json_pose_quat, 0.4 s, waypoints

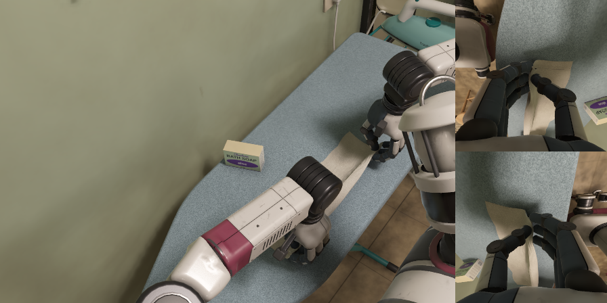R 472 -276 927, 13 0 -99, -99 0 -13, 1, tips 0 -8 143, 23 6 145, 0 11 147, -23 7 145. L 471 40 927, 12 0 -99, 99 0 12, 1, tips 0 8 143, 23 -6 146, 0 -10 147, -23 -6 145. Camera 191 434 1796, 49 -43 -76, -75 -65 -11
{"right": {"position": [0.472, -0.276, 0.927], "rotation": [0.045, -0.707, 0.704, -0.046], "gripper": 0.001, "thumb": [0.000, -0.008, 0.143], "index": [0.023, 0.006, 0.145], "middle": [0.000, 0.011, 0.147], "ring": [-0.023, 0.007, 0.145]}, "left": {"position": [0.471, 0.040, 0.927], "rotation": [0.045, 0.705, 0.706, 0.043], "gripper": 0.001, "thumb": [0.000, 0.008, 0.143], "index": [0.023, -0.006, 0.146], "middle": [0.000, -0.010, 0.147], "ring": [-0.023, -0.006, 0.145]}}

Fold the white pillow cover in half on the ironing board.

{"right": {"position": [0.455, -0.277, 0.915], "rotation": [0.063, -0.705, 0.703, -0.065], "gripper": 0.000, "thumb": [0.000, -0.010, 0.143], "index": [0.023, 0.011, 0.146], "middle": [0.000, 0.011, 0.146], "ring": [-0.023, 0.011, 0.146]}, "left": {"position": [0.454, 0.040, 0.915], "rotation": [0.063, 0.704, 0.705, 0.062], "thumb": [0.000, 0.011, 0.143], "index": [0.023, -0.011, 0.146], "middle": [0.000, -0.011, 0.146], "ring": [-0.023, -0.011, 0.146]}}
